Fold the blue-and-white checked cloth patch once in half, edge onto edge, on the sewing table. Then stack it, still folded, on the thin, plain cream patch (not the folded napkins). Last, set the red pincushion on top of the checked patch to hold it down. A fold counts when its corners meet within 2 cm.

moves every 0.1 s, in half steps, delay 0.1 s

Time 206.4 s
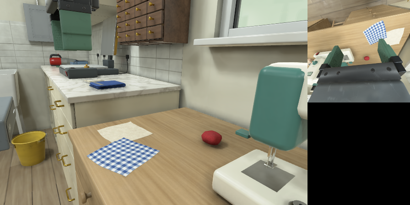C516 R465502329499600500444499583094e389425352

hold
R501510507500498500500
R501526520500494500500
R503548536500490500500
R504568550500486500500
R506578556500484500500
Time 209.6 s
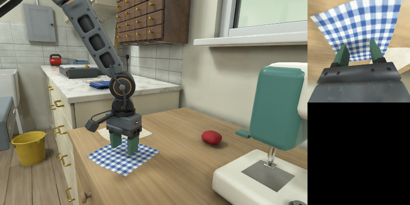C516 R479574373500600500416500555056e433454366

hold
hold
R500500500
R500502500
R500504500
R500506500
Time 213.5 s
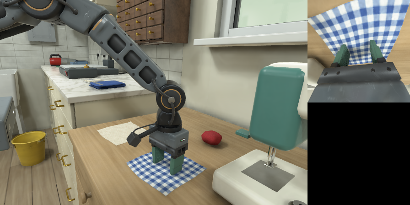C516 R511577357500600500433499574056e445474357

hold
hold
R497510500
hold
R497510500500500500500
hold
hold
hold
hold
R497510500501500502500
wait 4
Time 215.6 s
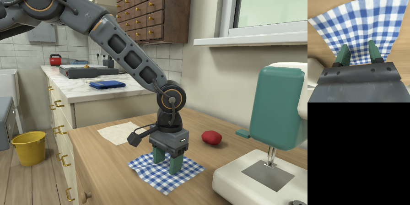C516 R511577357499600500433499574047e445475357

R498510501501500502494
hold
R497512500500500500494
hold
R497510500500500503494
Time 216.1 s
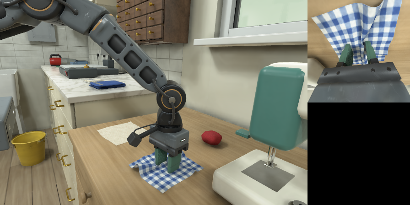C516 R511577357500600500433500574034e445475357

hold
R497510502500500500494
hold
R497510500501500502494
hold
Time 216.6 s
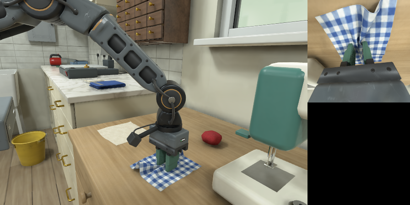C516 R511577357499600500433499574019e445475357

R497510500500500500494
hold
R497512500500500503496
hold
R497510500500502500497
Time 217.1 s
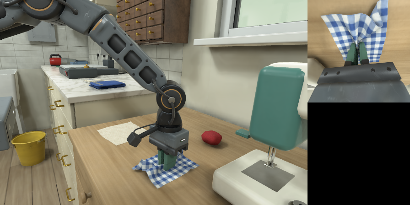C516 R511577357499600500433499574008e445475357

hold
R496510501501500502497
hold
hold
R497512500498500501504
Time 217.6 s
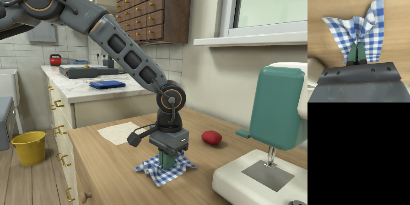C516 R511577357499600501433499574003e445475357

hold
R497510500
hold
hold
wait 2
R496500501
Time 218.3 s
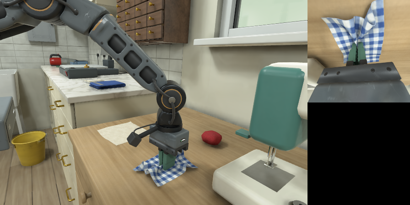C516 R511577357499600500433499574003e445475357

R497488502
R497468502
R497452505
R495448507
R493450508
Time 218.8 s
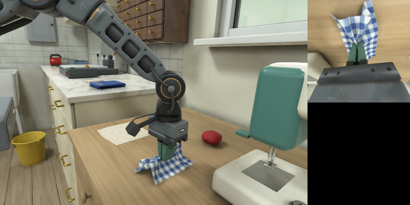C516 R510568358499600500433499574003e442468358

R490452510499500498500
R487460516498500497500
R482482522492500493500
R479504525486500488500
R480520523482500484500
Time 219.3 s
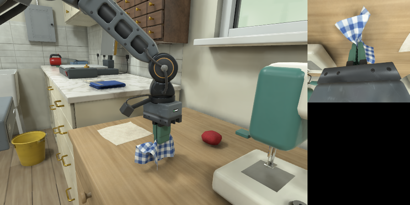C516 R506561363505600494433508574003e437459361

R483526521478500482500
R482526522477500480500
R479524525478500479500
R475522530478500479500
R472520532478500482500
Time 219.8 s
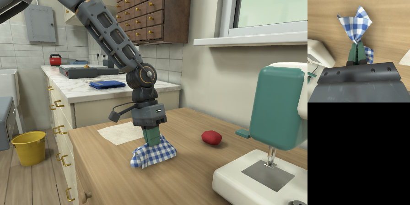C516 R500567369523594474437535570003e434457371

R470518534478500482500
R472516532479500481500
R470516534479502481500
R470516534482502484500
R475514530488500489500
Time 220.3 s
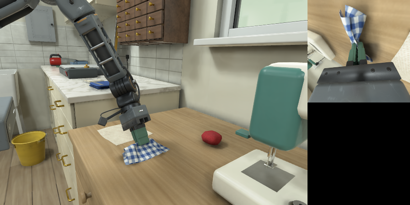C516 R492572378538582457445557561003e432459383

R479514525
R484512518
R488510514
hold
hold
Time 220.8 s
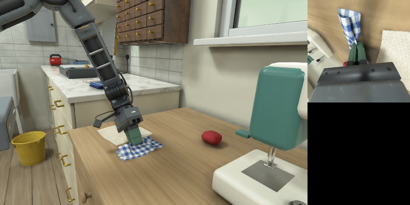C516 R488574383540580455446560560003e431461387

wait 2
R500498500500500500540
R498496501500500500540
R495494507500500500540
R489488512500500500540
R483478514502500503540
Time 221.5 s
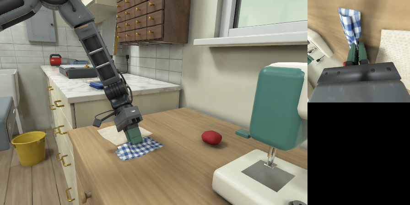C516 R487573384539580455446559560015e430459387

R479468512508500507540
R484466500516500513540
R490466485521500519533
R494468477523500520500
R494468477523500520500
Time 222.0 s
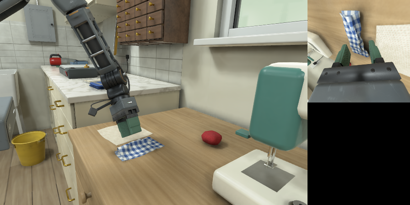C516 R483565383530589466440545566060e425449380

R494468477522500521500
R494468477525500521500
R493466478525500521500
R494468479523500520500
R494472482519500518500
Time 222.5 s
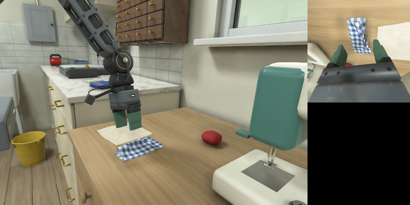C516 R481556377512598487435518574071e422443369

R496476485517498515500
R497480490514498512500
R497486492509500508500
R499494496504500505500
hold
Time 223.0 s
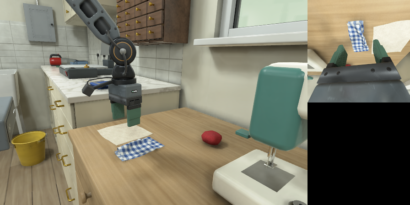C516 R480551374501600500433501574071e421441365

hold
hold
R502512506500500500466
R508528514
R516542520500498500500
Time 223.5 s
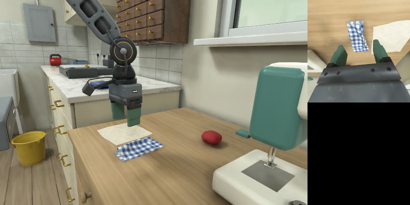C516 R480552375500600500433500574071e423443366

R520552525
R520558528500496500500
R518558526
R512554516
R506550508
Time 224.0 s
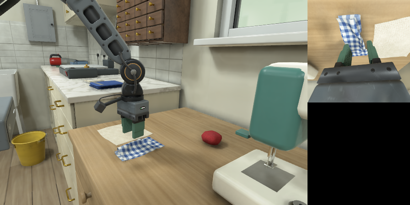C516 R485567382500600500431500573037e432454370

R502542503
R501534502
R500524500
R497514500
R500506500
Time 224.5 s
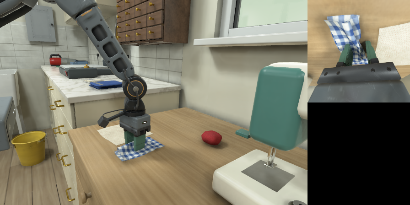C516 R486576382500600500431500573037e436459371

hold
hold
R499504498501500502494
hold
hold
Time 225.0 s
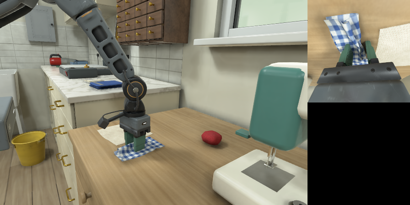C516 R486576382500600500432500573036e436460371

hold
R498504501500500500494
hold
R498506501501500502494
hold
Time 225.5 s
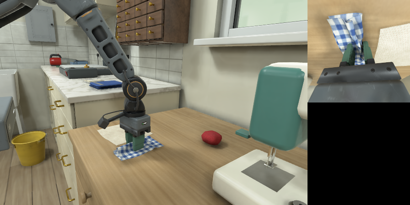C516 R486576382500600500432500573019e436460371

R497506500500500500494
hold
R496504501501500502495
hold
R498506501501500502497
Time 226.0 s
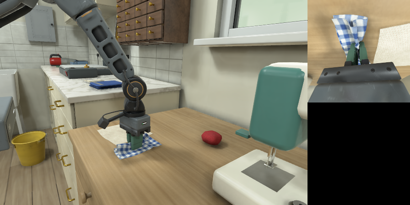C516 R486576382500600500431500573009e436459371

hold
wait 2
R499506498498500501497
hold
hold
R498506501
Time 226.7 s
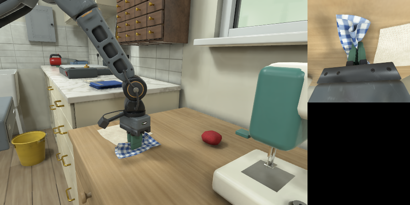C516 R486576382500600500432500573003e436460371

R498506501500500500497
hold
hold
R495494504498498497504
R490480510491498492500
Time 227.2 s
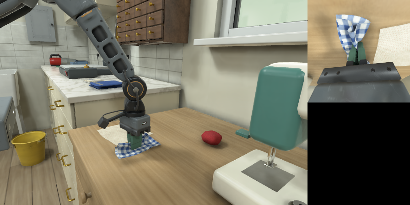C516 R486576382501600499431502572003e435459372

R486466521486500486500
R485462530482502484500
R487470541482506484500
R488482553483508485500
R488490558484510487500
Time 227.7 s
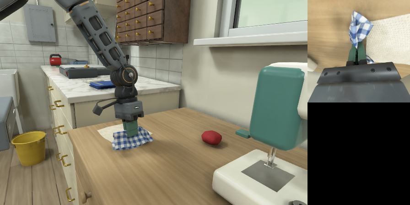C516 R482568392515597483435522573003e428452381

R486496560484510487500
R481502556484508487500
R474508551484504487500
R469516548484502487500
R465520546486500488500
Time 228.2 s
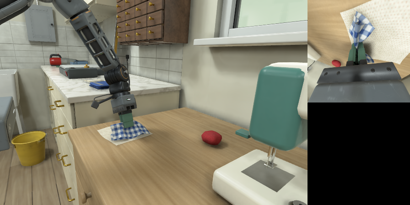C516 R476569406526591468443541571003e423455394

R470520539491500492500
R475518533
R480516523
R487514516500500500500
R493508511
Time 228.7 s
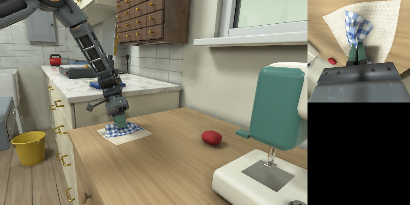C516 R470574414529589464445546569003e420459401

R498502504
hold
hold
R499498498498500501540
R500496500498500501540
R497492505500500500540
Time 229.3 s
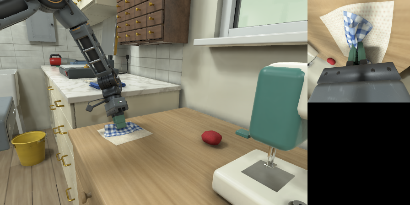C516 R469574414529589464445546569003e420459401

R492484509502500499540
R485468507507500505540
R482456499514500512540
R483452485521500517540
R486452476525502521540
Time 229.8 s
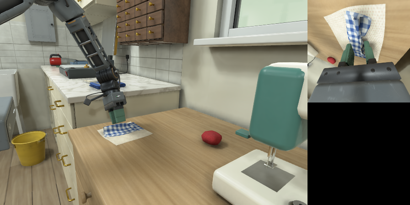C516 R466566415524592471442538572039e416450396

R486452473527502522540
R486452473527500522540
R489458476523500520533
R491466479518500516500
R493474485514500512500
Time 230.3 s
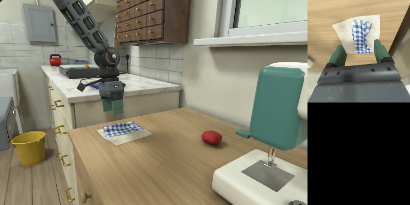C516 R462554408505600493438509578084e413440382

R494480489510500510500
R497490492505500506500
hold
hold
hold
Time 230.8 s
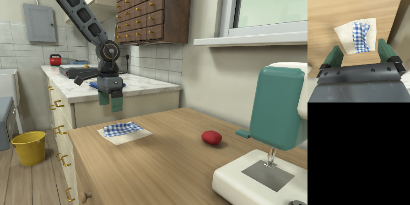C516 R461551406500600499438500579094e412438379

R525502496502504496500
R551504490504508489500
R580508485508514484500
R602510481509516480500
R613510479510518477500
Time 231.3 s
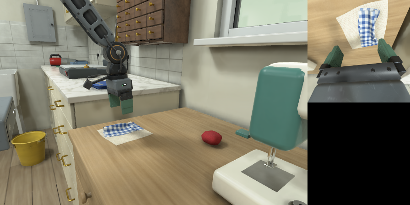C516 R477552404511599504446502584094e418442378

R613508479510518477500
R612508477510518477500
R612508477511518476500
R612508477511518476500
R612508477511520476500
